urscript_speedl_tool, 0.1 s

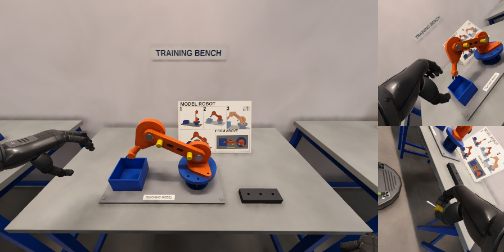R 450 513 101, 1 100 1, -69 0 73, 15, tips 16 33 124, 23 63 125, 6 63 125, -10 43 56, -22 42 51. L -305 282 273, 18 91 39, -39 43 -82, 60, tips 15 -9 124, 21 -84 125, 5 -84 125, -12 -85 121, -27 -87 109. Base. Head 0 29. Camera 1368, 0 54 84, 100 0 0

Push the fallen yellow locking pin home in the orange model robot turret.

speedl(in_tool([-0.085, 0.106, -0.118, -0.24, -0.26, -0.48]), a=5) # right
rq_move(255) # right
set_thumb([0.000, 0.000, 0.000]) # right
set_index([0.000, 0.000, 0.000]) # right
set_middle([0.000, 0.000, 0.000]) # right
set_ring([0.000, 0.000, 0.000]) # right
set_little([0.000, 0.000, 0.000]) # right
speedl(in_tool([0.000, 0.000, 0.000, 0.00, 0.00, 0.00]), a=5) # left
rq_move(96) # left
set_thumb([0.000, 0.000, 0.000]) # left
set_index([0.000, 0.000, 0.000]) # left
set_middle([0.000, 0.000, 0.000]) # left
set_ring([0.000, 0.000, 0.000]) # left
set_little([0.000, 0.000, 0.000]) # left
set_base([0.000, 0.000, 0.00])
set_head([0.00, 0.00])
